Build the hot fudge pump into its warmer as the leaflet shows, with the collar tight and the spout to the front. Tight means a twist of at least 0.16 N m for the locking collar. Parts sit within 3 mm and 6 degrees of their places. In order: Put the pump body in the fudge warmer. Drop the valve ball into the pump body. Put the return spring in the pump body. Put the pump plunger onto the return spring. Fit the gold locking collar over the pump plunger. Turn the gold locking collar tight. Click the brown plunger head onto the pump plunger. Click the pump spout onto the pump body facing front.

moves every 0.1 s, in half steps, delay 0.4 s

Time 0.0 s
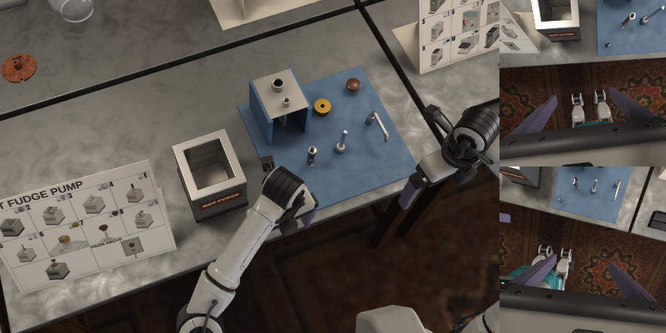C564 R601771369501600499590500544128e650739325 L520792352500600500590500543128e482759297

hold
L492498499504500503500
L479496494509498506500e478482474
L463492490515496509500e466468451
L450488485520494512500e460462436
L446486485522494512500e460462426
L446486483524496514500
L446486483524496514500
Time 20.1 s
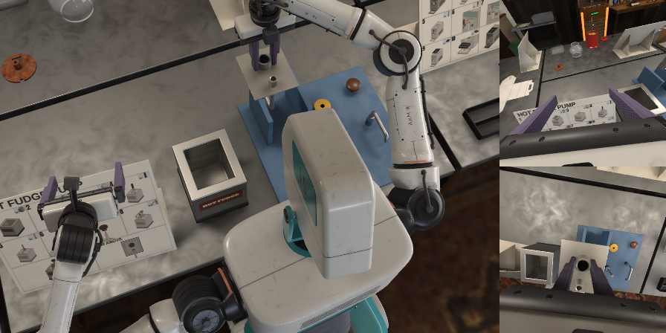C564 R513781458502600499593499536036e580728426 L417768379481561577597500523128e413773271

R451496445
R451498445e465490482
R451498445
R453498445
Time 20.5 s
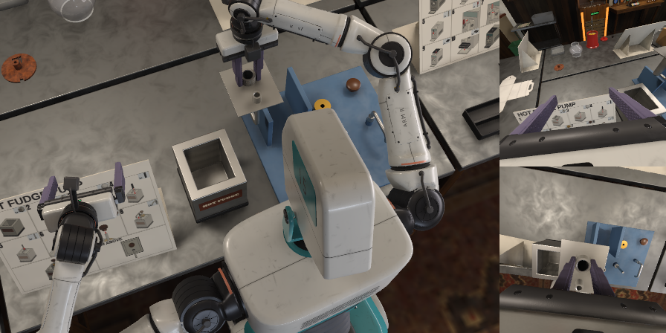C564 R503781446501600499593499536036e574726424 L417768379481561577597500523128e413773271

R453494445
R454494447
R454494449
R455504454
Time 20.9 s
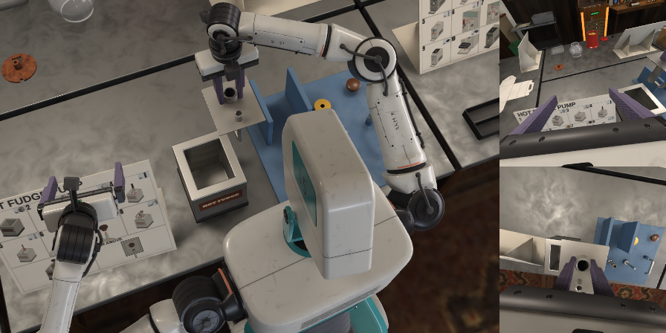C564 R492781434502600499593499536036e566724420 L417768379481561577597501523128e413773271

R462516461
R476536476e483508493
R488552490
R498562498
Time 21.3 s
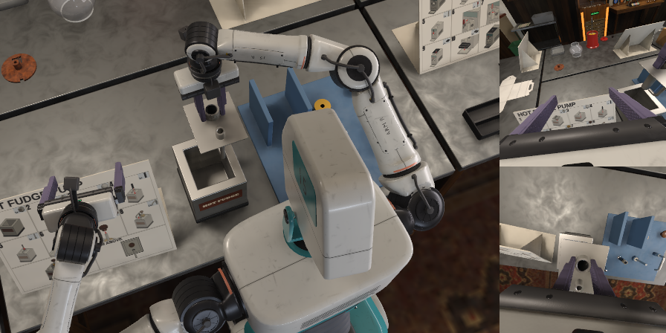C564 R482781422501600499593499536036e556724415 L417768379481561577597501523128e413773271

R502568502
R500570502
R498570502
R498570502e496526511
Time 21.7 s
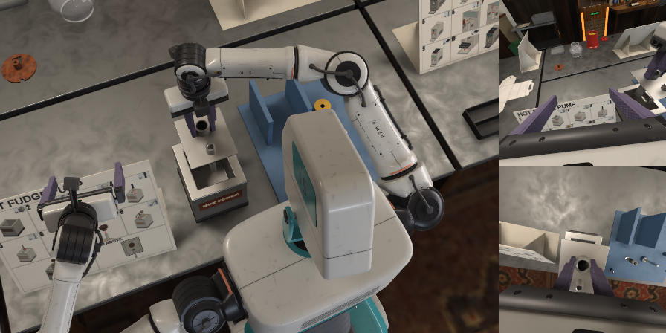C564 R477792417501600499593499536036e552727415 L417768379481561577597500523128e413773271

R498564502
R500548500
R502532498
R504516501
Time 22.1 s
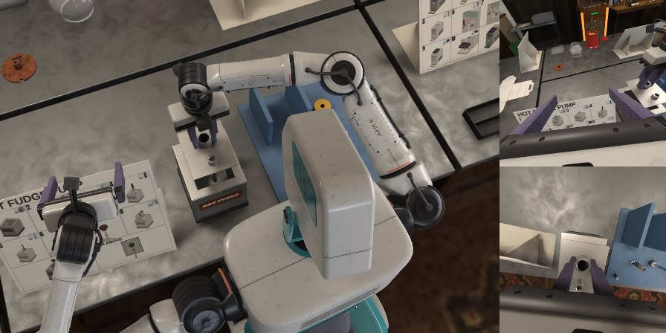C564 R477809418501600499593499536036e551734418 L417768379481561577597500523128e413773271

hold
hold
hold
hold
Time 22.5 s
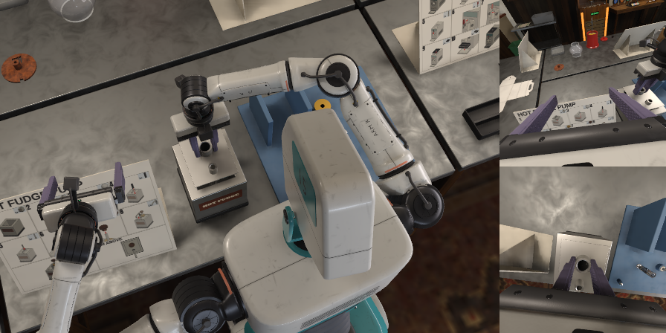C564 R477817418501600499593499536036e551737420 L417768379481561577597500523128e413773271

hold
R500496498
hold
R500496498
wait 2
R500498498
R501500494
R499502492
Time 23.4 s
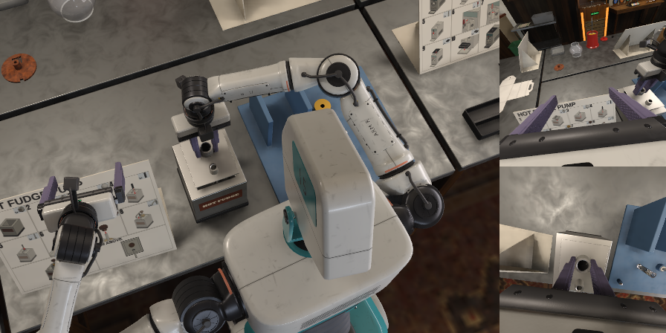C564 R477817418501600499593499536036e551737420 L417768379481561577597500523128e413773271

R497504493
R499508496
R501510496
R501510496
R500510498
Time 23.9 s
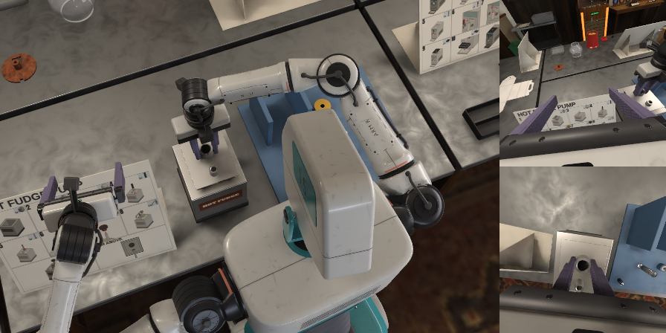C564 R477818416501600499593499536036e550737420 L417768379481561577597500523128e413773271

R500510498
R501508496
hold
hold
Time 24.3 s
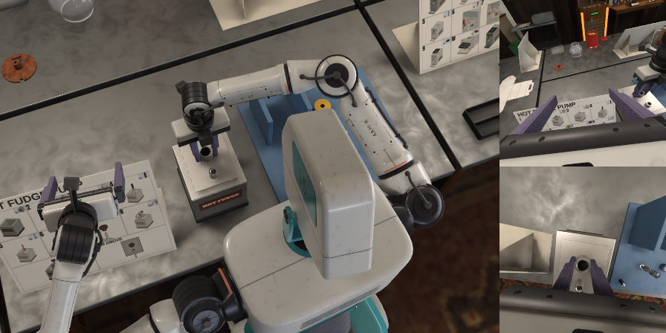C564 R477820416501600499593499536036e550738420 L417768379481561577597500523128e413773271

R501500496
R500498498
hold
R500500498
R500502498
hold
R500504498
hold
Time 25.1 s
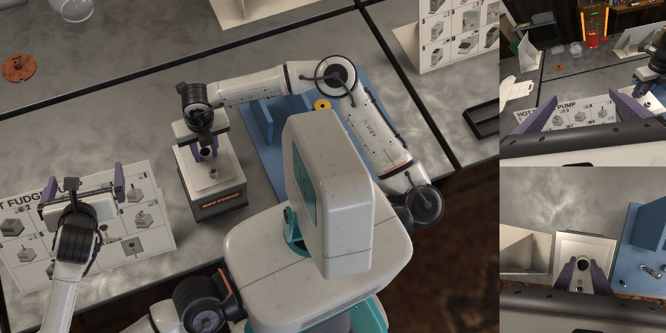C564 R477821416501600499593500536036e550739420 L417768379481561577597500523128e413773271

hold
R500500498500500500500
R500496498
R502492498502500500500
R502486498504500503500
R502486498504500503500
R500490500
R500494500
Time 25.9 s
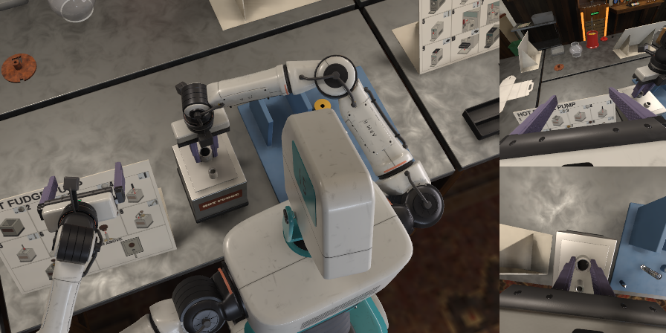C564 R476821416501600500593499536036e550739420 L417768379481561577597500523128e413773271

hold
R500496500
hold
hold
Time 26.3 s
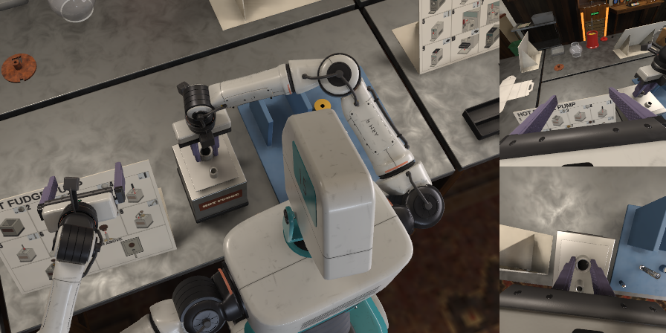C564 R477819416499600502593500536036e551737420 L417768379481561577597500523128e413773271

R500500500
R498502502
R497502504
R500502502
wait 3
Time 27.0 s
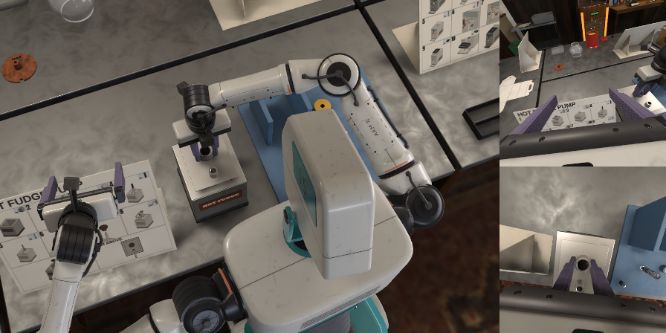C564 R477820416499600502593500536036e551737420 L417768379481561577597500523128e413773271

R500500500
R500504500
R500506500e495498495
R500506500
R500504502
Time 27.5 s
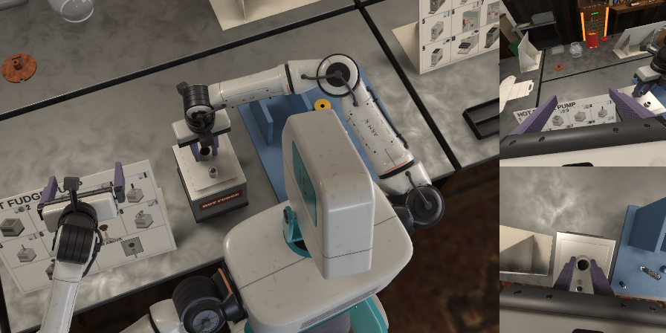C564 R477820417499600502593500536036e551737420 L417768379481561577597500523128e413773271

R500506502500500500500
hold
hold
R500508502500500500516
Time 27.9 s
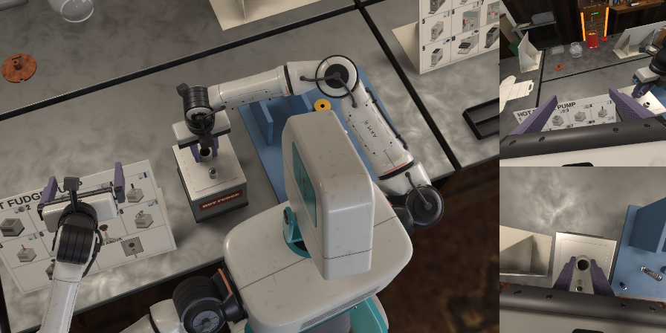C564 R476822417500600502593500536036e550737419 L417768379481560577597500523128e413774271

hold
hold
hold
hold
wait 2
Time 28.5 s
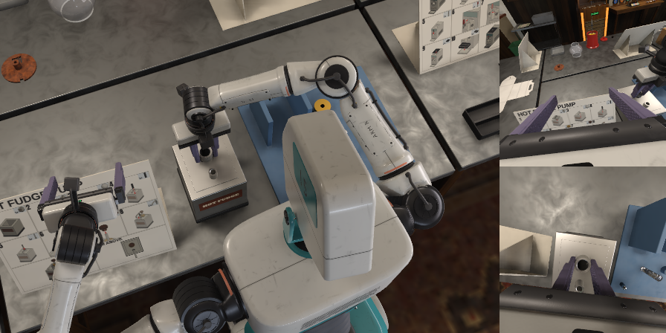C564 R476822417500600503593499536048e550737419 L418768379481560577597501523128e413774271

hold
R500486500
R502466498498500500500
R505448497496500499500
R509442497496500497500
R523454494
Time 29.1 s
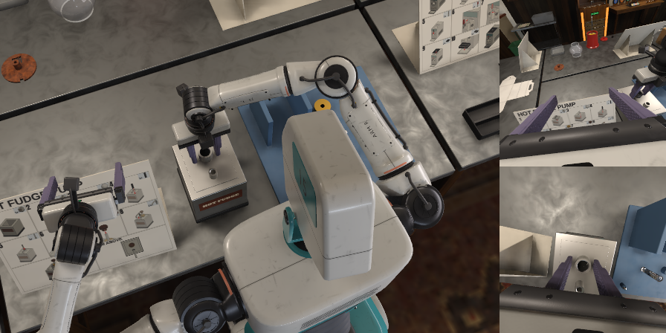C564 R476821417500600502593499536052e550737419 L417768379481561577597500523128e413774271

R540472491498500500500
R555486487
R564498485
R566504483e556480514
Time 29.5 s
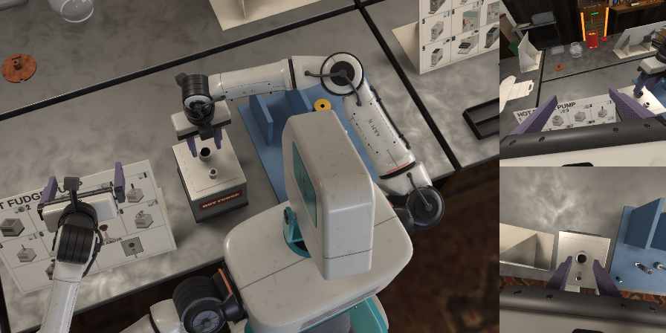C564 R478811416501600500593499536052e552734419 L417768379481561577597500523128e413774271

R568506483498500498500
R570506484
R571506486
R569508488e560490504
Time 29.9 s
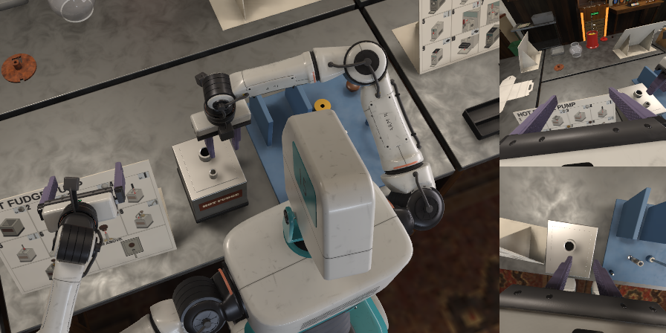C564 R493809413500600500593500536052e566728423 L417768379481560577597500523128e413774271

R567514487
R563520487
R557528486
R554540483
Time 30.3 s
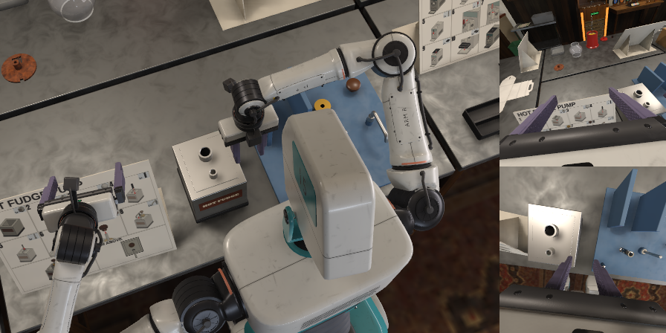C564 R506810410500600500593500536052e577726425 L417768379481561577597500523128e413774271

R552550483
R551550485e530510505
R551546487
R547542486
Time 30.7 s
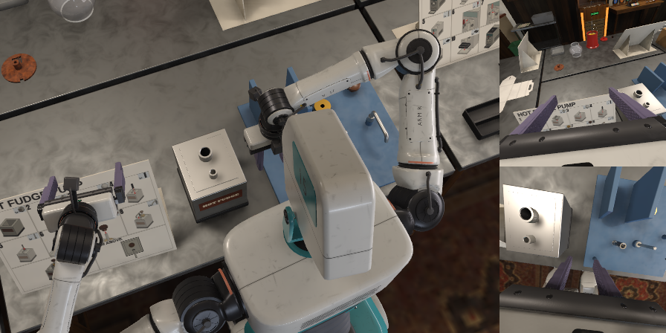C564 R520815407500600499593500536052e589726426 L417768379481560577597500523128e413774271

R543546485
R532554491
R519562497
R508568499e477528514
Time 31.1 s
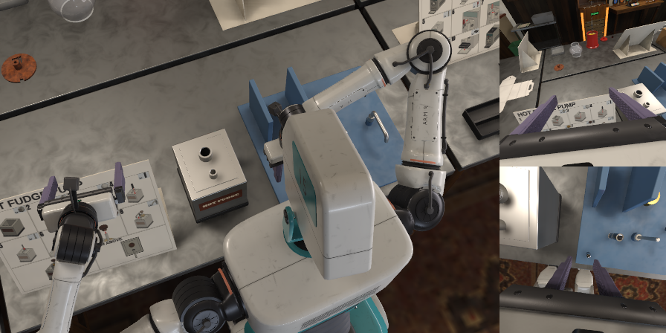C564 R533828404501600499593500536052e597730428 L417768379481560577597500523128e413773271

R502568498
R500554500
R500536500
R500518500
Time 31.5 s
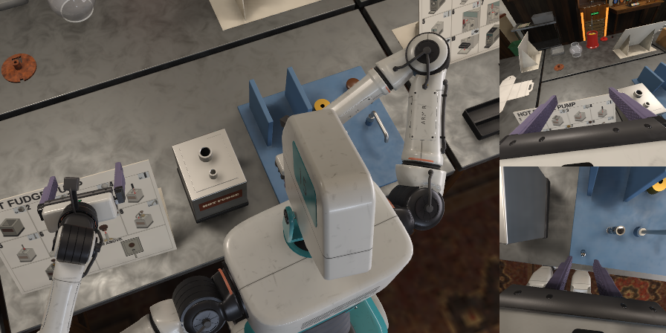C564 R538841403501600499593499536052e596736431 L417768379481561577597500523128e413773271

hold
hold
hold
R500504500500500500478
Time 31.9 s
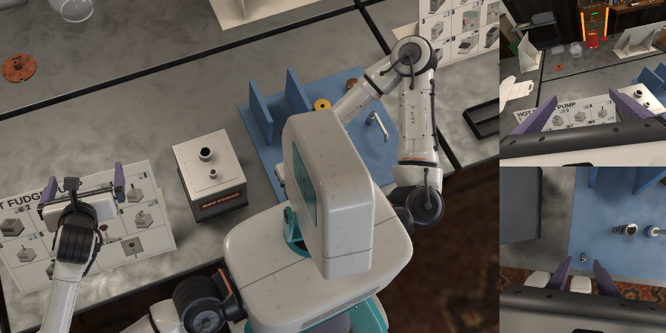C564 R538850402501600499593499536052e593741433 L417768379481561577597500523128e413773271

R500510500
R502518498
R502522498
R502522498
R502522500e501524506
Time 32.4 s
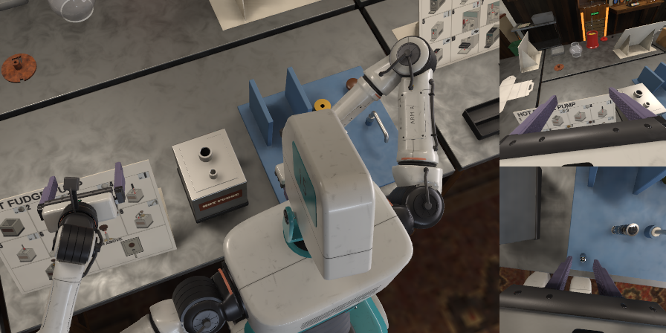C564 R538851402501600499593499536052e592742433 L417768379481561577597500523128e413773271

R502518500e507528507
R502512498
Re506512503
hold
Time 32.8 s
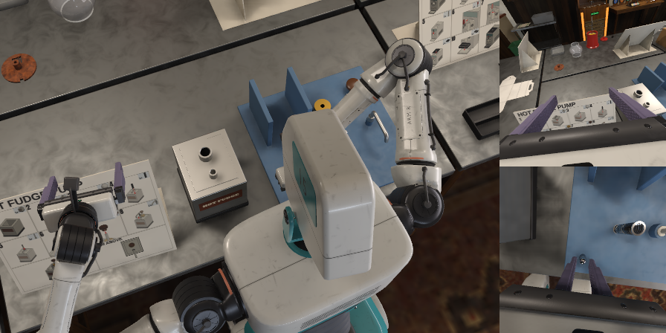C564 R538856402501600499593499536030e591745434 L417768379481561577597500523128e413773271

hold
hold
R498498502
hold
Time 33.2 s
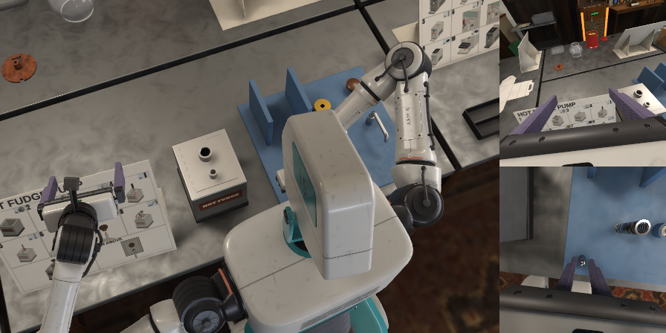C564 R539858402501600499593499536030e592749435 L417768379481561577597500523128e413774271

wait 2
R500500500500500500495
hold
R500500500500500500495
hold
R500500500500500500495
hold
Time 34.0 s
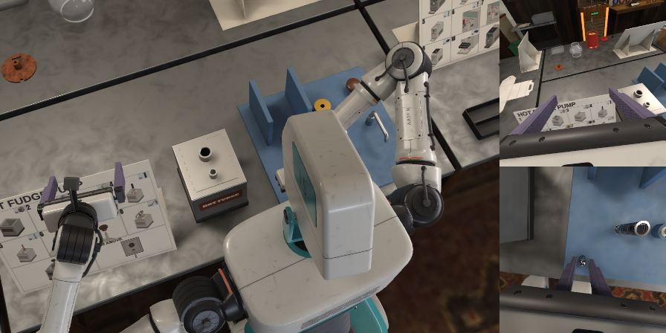C564 R538857402501600499593499536030e592749435 L417768379481561577597500523128e413774271

R500500500500500500495
hold
hold
R500500500500500500495
hold
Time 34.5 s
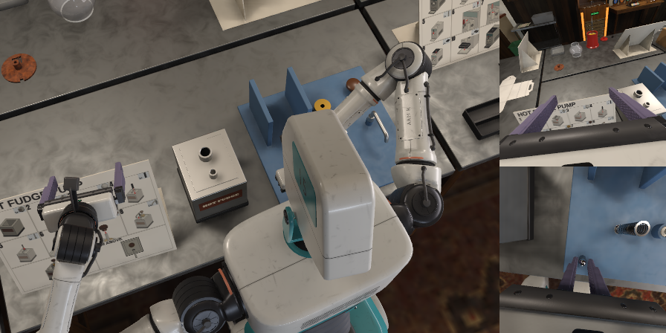C564 R538857402501600499593499536025e592749435 L417768379481561577597500523128e413774271

hold
hold
R500500500500500500495
hold
R500500500500500500495
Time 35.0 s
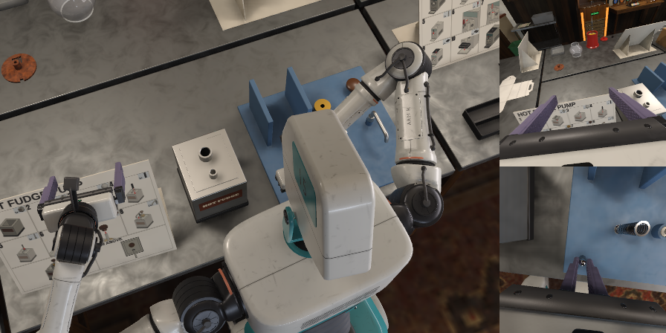C564 R538857402501600499593499536018e592749435 L417768379481561577597500523128e413774271

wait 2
R500482500
R500464500
R502444500
R502430498
R496428497
R490430500e511458484
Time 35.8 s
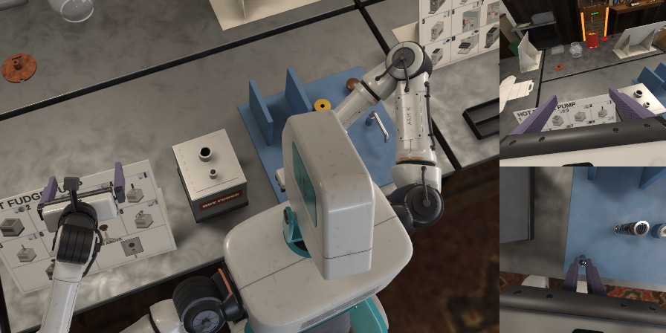C564 R538856402501600499593499536017e593748435 L417768379481561577597500523128e413774271

R482432501
R473432503
R468432507
R468432509
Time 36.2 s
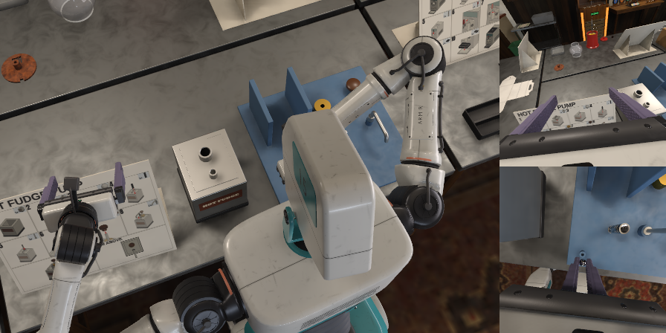C564 R538842402501600499593500536017e598740432 L417768379481560577597500523128e413774271

R468434511e490470486
R467434513
R461442512
R453456512
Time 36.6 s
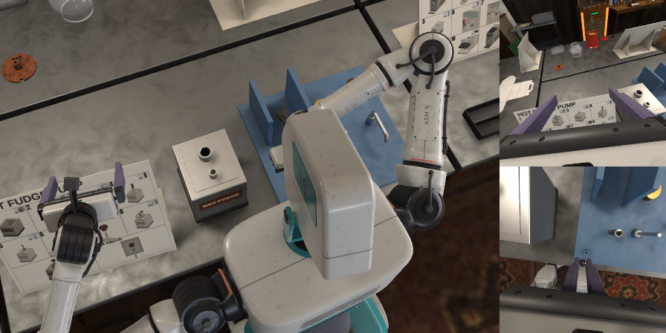C564 R533826403501600499593499536017e598732429 L417768379481561577597500523128e413774271

R443474512
R434486515
R430494518e438498495
R428498520
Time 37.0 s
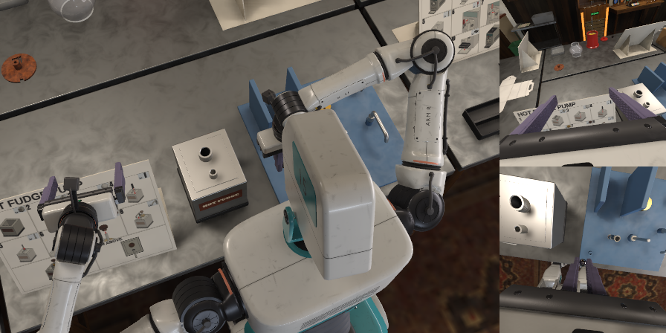C564 R524810405501600499593499536017e592726426 L417768379481561577597501523128e413773271

R426500518
R426500516
R426500520
R425500522
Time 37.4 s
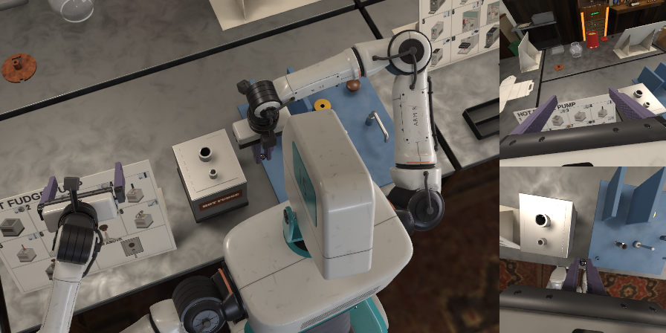C564 R511807408502600499593499536017e582726425 L417768379481561577597501523128e413773271

R428498520
R432500517
R443510514
R458524511e462516487
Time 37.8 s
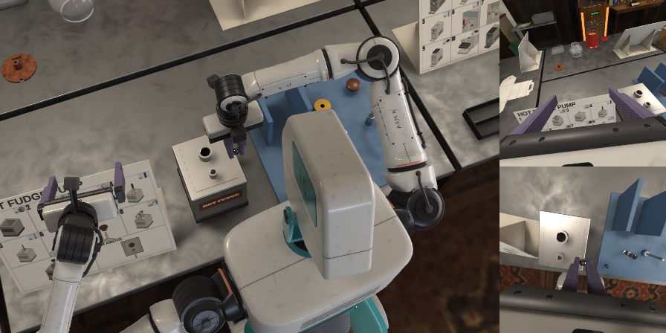C564 R494807412502600499593499536017e567729423 L417768379481561577597501523128e413773271

R478530508
R493528503
R502518502
hold
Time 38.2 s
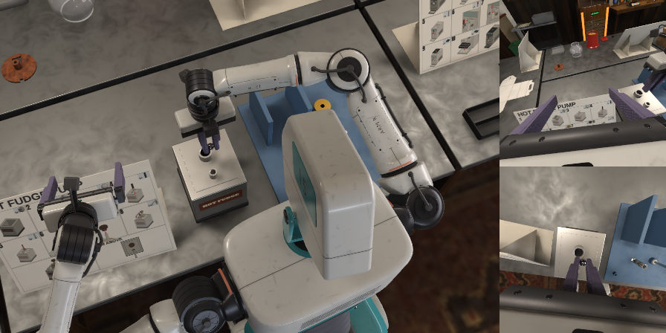C564 R479808415502600499593499536017e553734420 L417768379481561577597501523128e413773271

hold
hold
R500504500
R500510500
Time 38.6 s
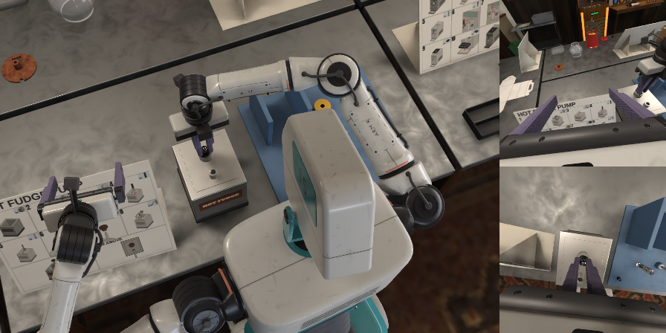C564 R477814417501600499593499536017e551736419 L417768379481561577597500523128e413773271

R500514500
R500512502
R500506502
hold
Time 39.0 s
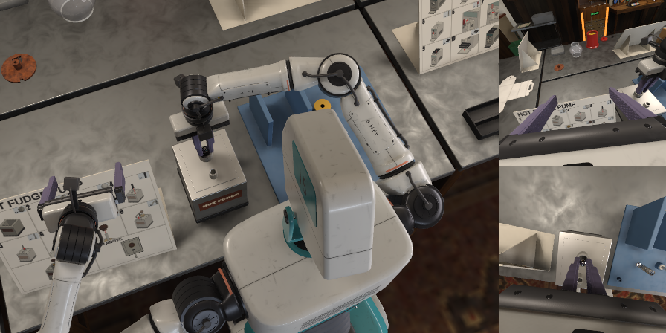C564 R477815417501600499593499536017e551737420 L417768379481561577597500523128e413773271

hold
R500502500500500500525
hold
hold
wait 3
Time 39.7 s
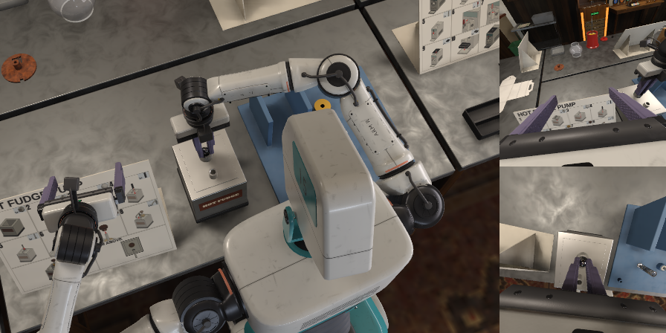C564 R477816417501600499593500536017e551737420 L417768379481561577597500523128e413773271

hold
hold
hold
hold
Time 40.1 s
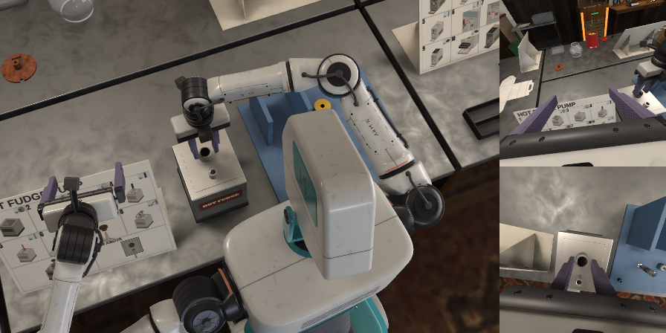C564 R477817417501600499593499536042e551738420 L417768379481561577597500523128e413773271

hold
R500482500
R504466503
R526466504
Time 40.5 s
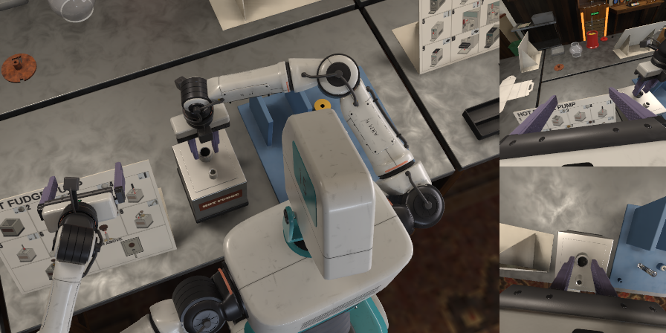C564 R477817417501600499593499536042e551738420 L417768379481561577597500523128e413773271

R552478507
R569488510
R579496512e575480521
R581498510
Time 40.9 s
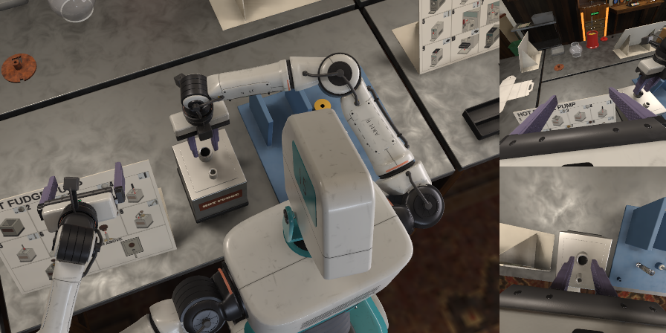C564 R477813417501600499593500536042e551736420 L417768379481561577597500523128e413773271

R580500508
R580502510
R581504512
R580508510e572498504
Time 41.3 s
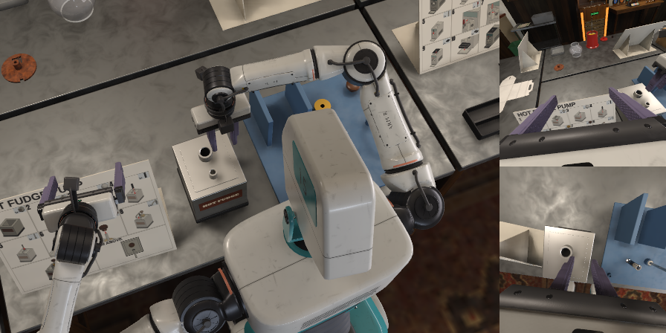C564 R493809420500600500593500536042e570731425 L417768379481561577597500523128e413774271

R576514509
R573522511
R573526515
R572528517
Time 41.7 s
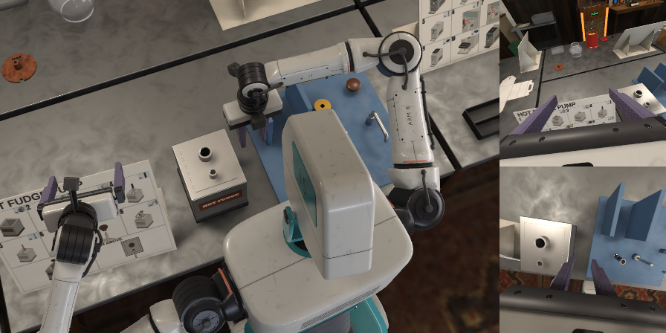C564 R511810422500600499593500536042e587730428 L417768379481560577597500523128e413774271

R574526517e568516492
R574526517
R572528517
R560538515
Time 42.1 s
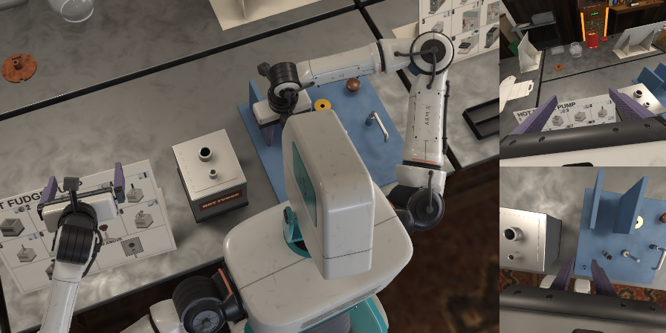C564 R526814425500600499593500536042e600733429 L417768379481560577597500523128e413774271

R547550512
R527564507e514524502
R510572500
R502558500
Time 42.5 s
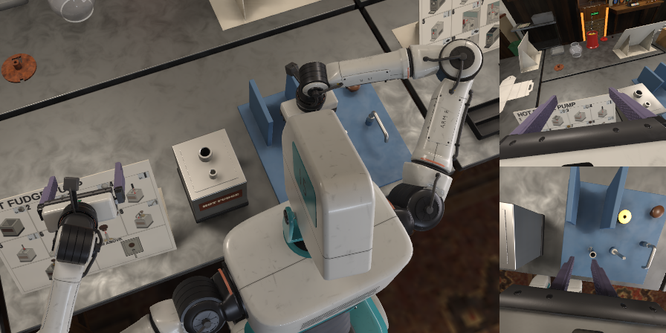C564 R544822429500600499593500536042e619740426 L417768379481560577597500523128e413774271

R498540502
R498520502
hold
hold
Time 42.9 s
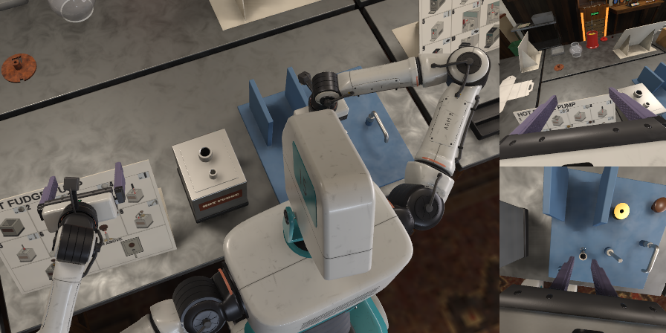C564 R549836430501600499593499536042e620745428 L417768379481561577597500523128e413774271

R500506500
R500514500
R500518500
R500522500
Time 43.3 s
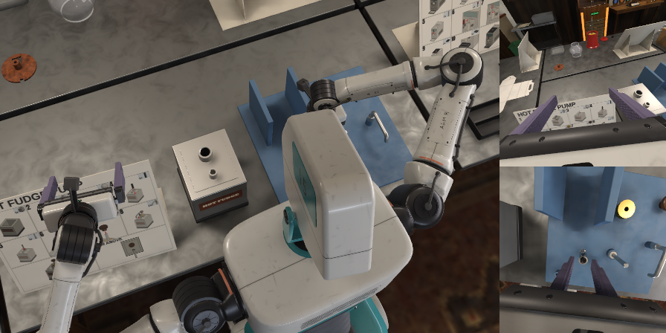C564 R549840430501600499593499536042e619746429 L417768379481561577597500523128e413774271

R500526500
R502528500
R502522500
R500514500
